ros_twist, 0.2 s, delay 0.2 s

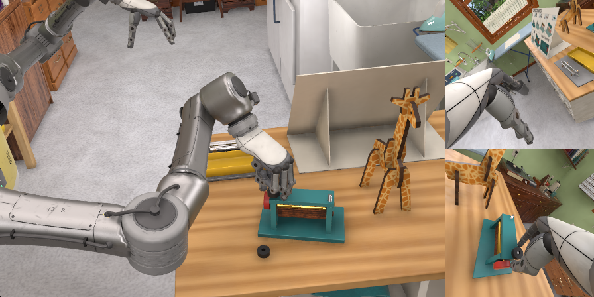R 704 -125 113, -2 1 -100, 63 -77 -2, 21, tips 14 25 134, 16 77 136, 7 47 80, -11 43 71. L 490 464 266, 0 0 -100, -100 0 0, 104, tips 9 10 133, 25 -112 135, 6 -113 135, -11 -113 131. Camera 510 -903 758, 10 83 -55, 98 -17 -8

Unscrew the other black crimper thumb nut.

right_twist: {linear: {x: 0.000, y: 0.000, z: 0.000}, angular: {x: 0.00, y: 0.00, z: 0.00}}
right_gripper: {position: 0.014}
right_thumb: {thumb_x: 0.006, thumb_y: 0.027, thumb_z: 0.000}
right_index: {index_x: 0.001, index_y: -0.032, index_z: -0.005}
right_middle: {middle_x: 0.000, middle_y: 0.000, middle_z: 0.000}
right_ring: {ring_x: 0.000, ring_y: 0.000, ring_z: 0.000}
left_twist: {linear: {x: 0.000, y: 0.000, z: 0.000}, angular: {x: 0.00, y: 0.00, z: 0.00}}
left_gripper: {position: 0.104}
left_thumb: {thumb_x: 0.000, thumb_y: 0.000, thumb_z: 0.000}
left_index: {index_x: 0.000, index_y: 0.000, index_z: 0.000}
left_middle: {middle_x: 0.000, middle_y: 0.000, middle_z: 0.000}
left_ring: {ring_x: 0.000, ring_y: 0.000, ring_z: 0.000}
